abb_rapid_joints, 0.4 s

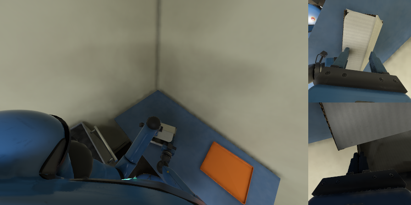R joints -56 -7 76 -91 -60 115, 453 -14 120, 98 -11 -18, 12 99 10, 6. L joints -19 -4 120 -5 -99 -73, 442 109 204, 30 -1 -95, 95 -2 30, 61. Torso joints 812. Base. Camera 104 23 933, 61 19 -77, 30 -95 0
T_ROB_R: MoveAbsJ [-55.5,-7.2,75.6,-90.5,-60.1,114.8], vmax, fine, tool0;
T_ROB_R: g_MoveTo 6.3;
T_ROB_L: MoveAbsJ [-19.5,-4.0,120.1,-5.3,-99.5,-73.4], vmax, fine, tool0;
T_ROB_L: g_MoveTo 61.3;
Set_torso [811.6];
Set_base [0.0,0.0,0.0];

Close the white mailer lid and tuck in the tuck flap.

T_ROB_R: MoveAbsJ [-55.5,-7.2,75.8,-90.3,-60.0,114.5], vmax, fine, tool0;
T_ROB_R: g_MoveTo 0.3;
T_ROB_L: MoveAbsJ [-18.5,-2.7,114.1,-4.4,-96.9,-73.8], vmax, fine, tool0;
T_ROB_L: g_MoveTo 62.0;
Set_base [-0.1,-0.1,0.0];
